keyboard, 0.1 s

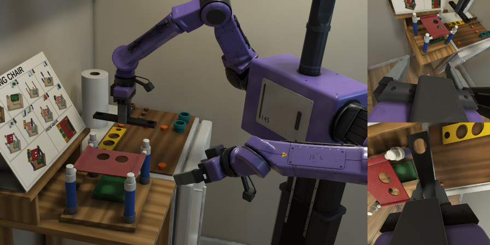R -153 663 1361, -1 100 0, 19 0 98, 33. L 69 595 941, -61 57 55, 67 0 75, 94. Base. Camera 1735, 3 44 90, 100 -7 0

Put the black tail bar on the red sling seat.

R> a2 f1 s13 x32
